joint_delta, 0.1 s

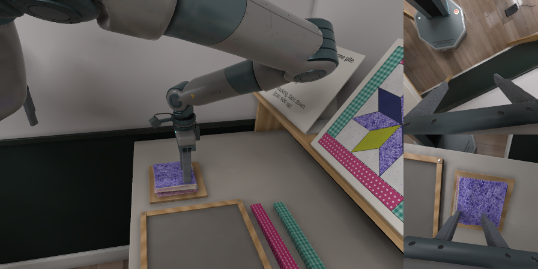R joints 63 52 -106 114 -122 66 -38, 438 -289 57, -2 -1 -100, 94 34 -3, 58. L joints 25 43 -34 127 55 -114 54, 443 276 193, 0 0 -100, 0 100 0, 128. Torso joints 861. Base. Camera -222 -438 598, 85 13 -51, 15 -99 1

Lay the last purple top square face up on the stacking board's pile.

R503482501522495521534500 L499500500499499501499500 T501 B500500500
